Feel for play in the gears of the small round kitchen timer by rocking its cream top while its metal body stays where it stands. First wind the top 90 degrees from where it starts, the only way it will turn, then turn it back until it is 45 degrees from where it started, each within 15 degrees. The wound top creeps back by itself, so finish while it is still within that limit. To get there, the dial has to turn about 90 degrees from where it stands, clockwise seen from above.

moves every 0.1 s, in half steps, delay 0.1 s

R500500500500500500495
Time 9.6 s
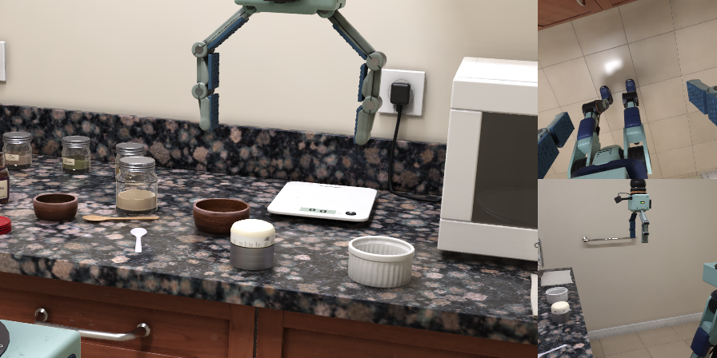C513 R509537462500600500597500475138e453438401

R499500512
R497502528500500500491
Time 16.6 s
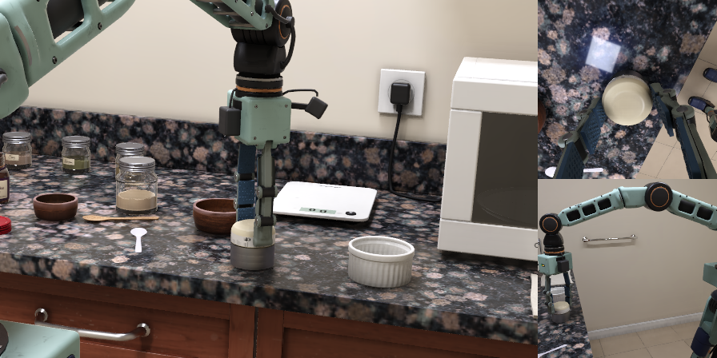C513 R501585550501600500543500410060e471496471

R502518499500496500500
hold
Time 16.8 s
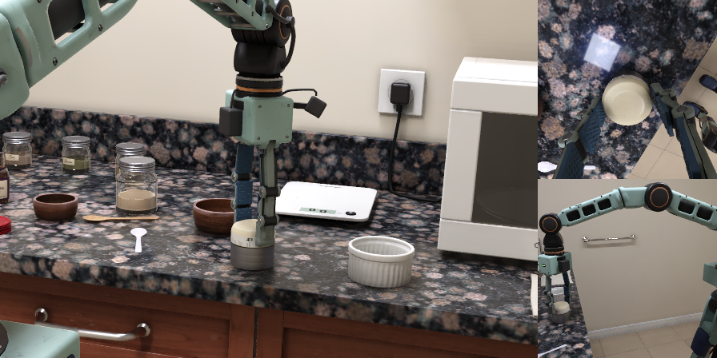C513 R501585550501600500544500410060e471495471

hold
R502514499
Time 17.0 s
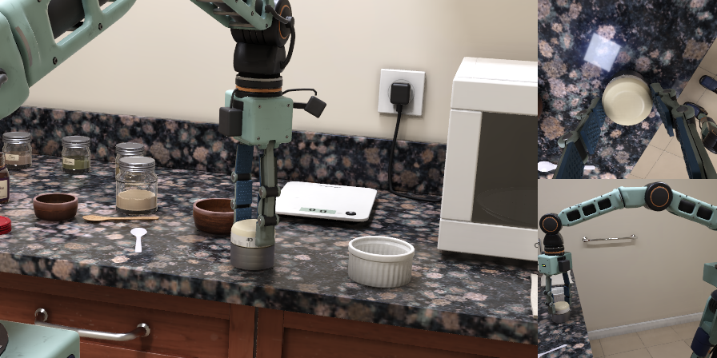C513 R501585550501600500544500410060e471495471

R502510499498500501527
R502508499
hold
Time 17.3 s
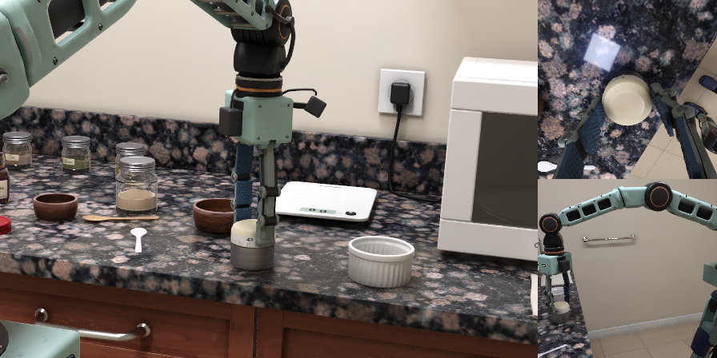C513 R501586550500600499544499410063e471496471

hold
hold
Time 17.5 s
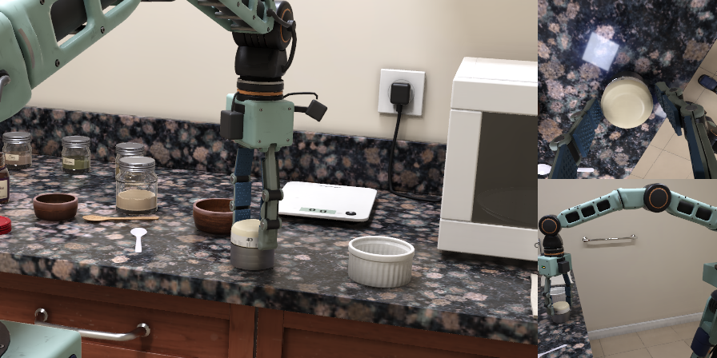C513 R501587550500600499544499410086e471496471

hold
R500498500
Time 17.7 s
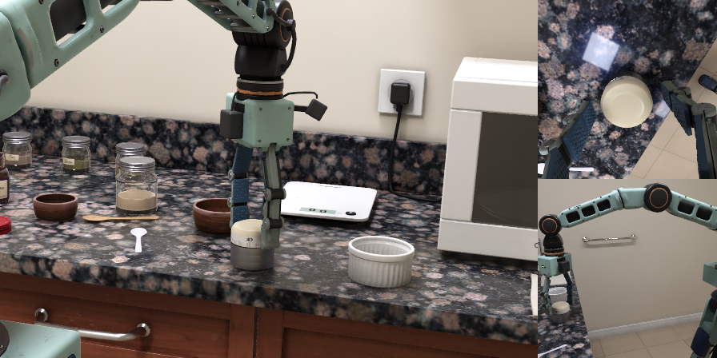C513 R501586550500600499544499410088e471496471

R500484500
R499468498
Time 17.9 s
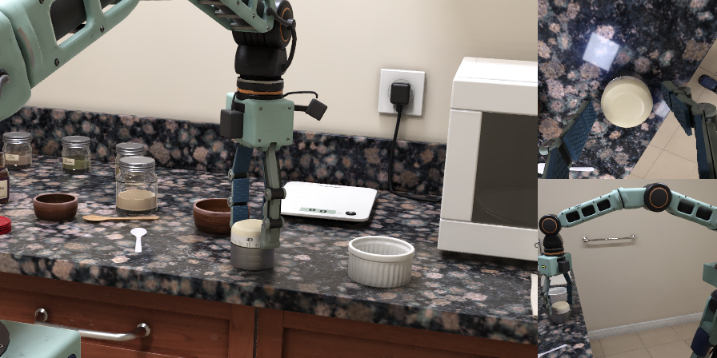C513 R501584550500600499544499410088e471495471

R498442496
R497424488
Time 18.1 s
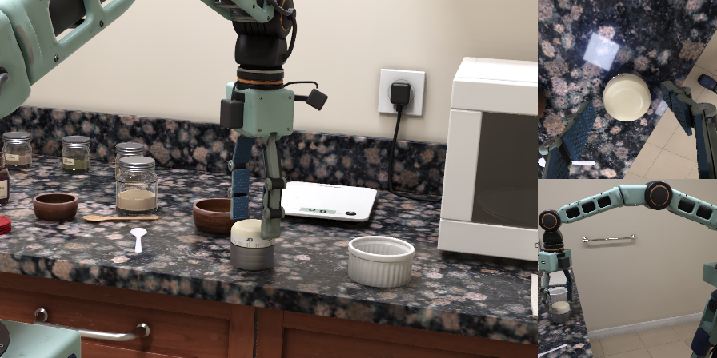C513 R501579549500600499544499410088e470493470

R488420470
R483434453
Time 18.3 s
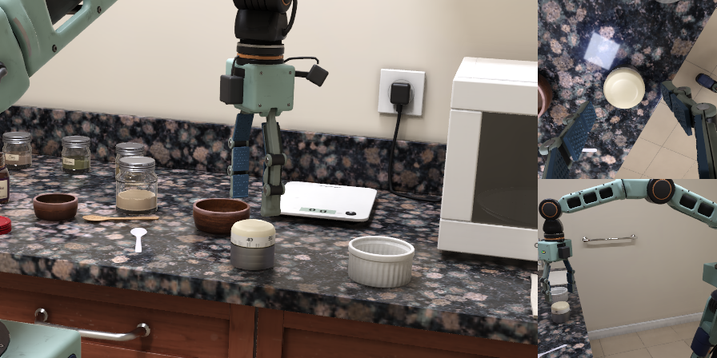C513 R500569545500600500544500410088e469485467

R483454453
R488476466
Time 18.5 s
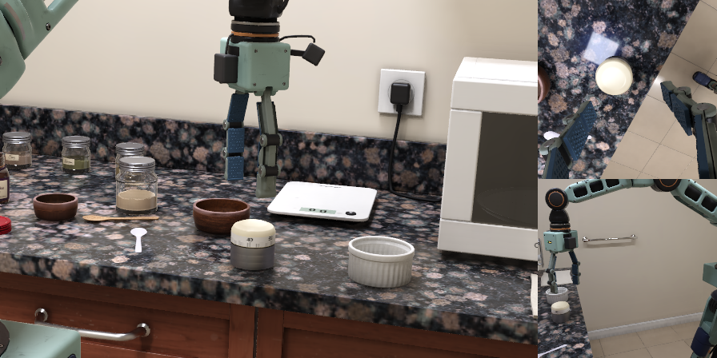C513 R498564540501600500544500410088e467477462

R494494483
R497500495
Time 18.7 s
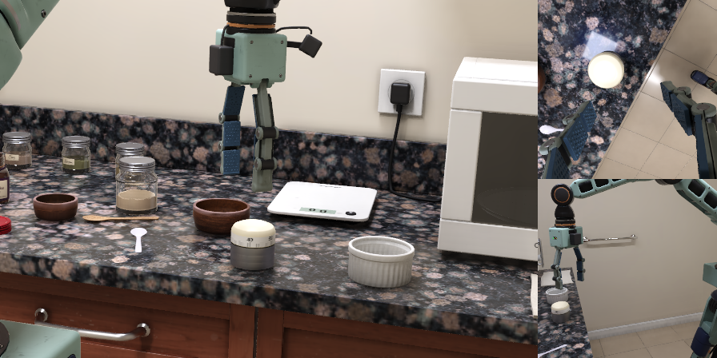C513 R498564539500600500544500410088e466474460

hold
hold
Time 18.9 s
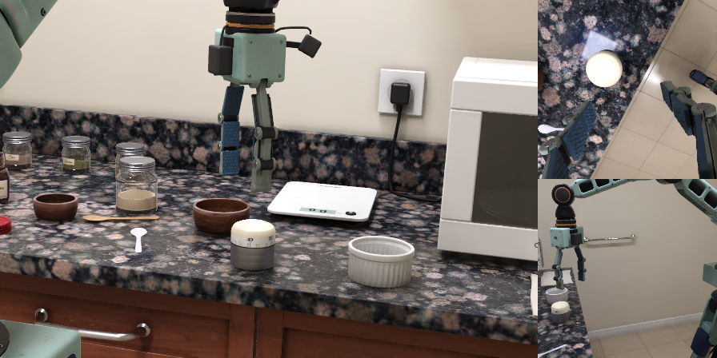C513 R497564539500600499544499410088e466474460

hold
R500500500
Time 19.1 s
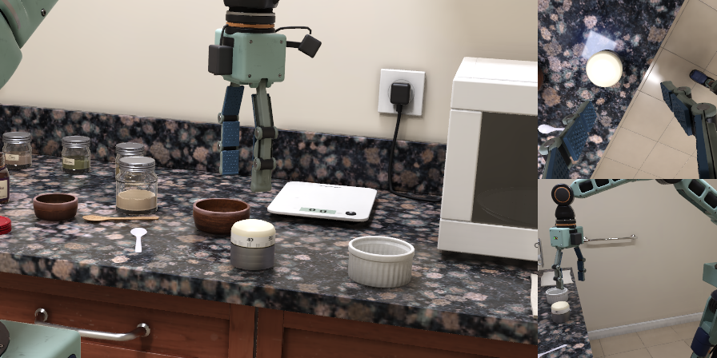C513 R497564539500600499544499410088e466474460

hold
hold
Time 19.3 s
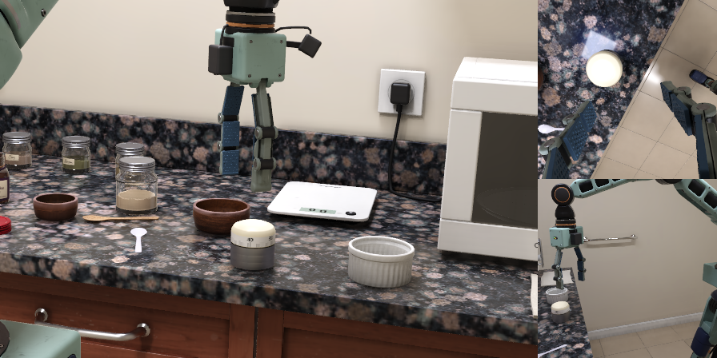C513 R497564539500600499544499410088e466474460

hold
hold
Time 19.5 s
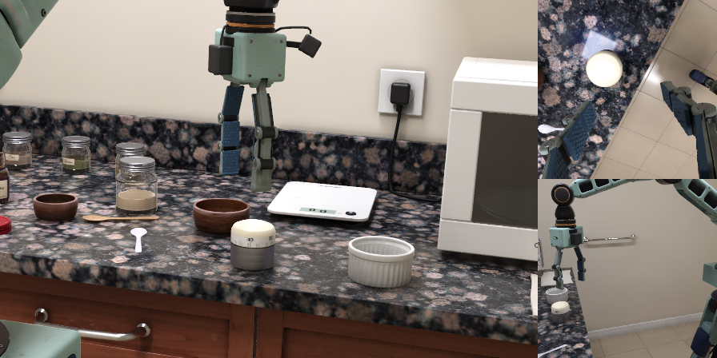C513 R497564539500600499544499410088e466474460

hold
hold
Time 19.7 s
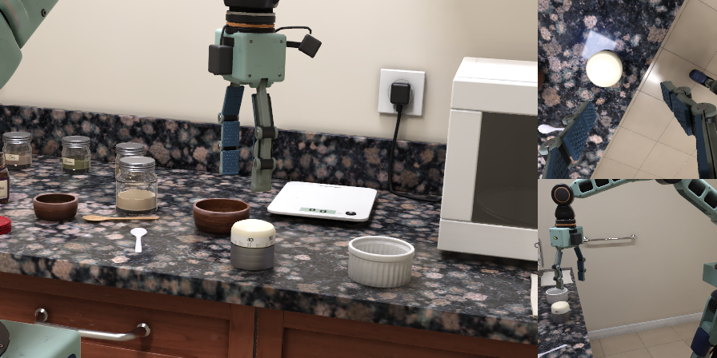C513 R497564539500600499544499410088e466474460

done
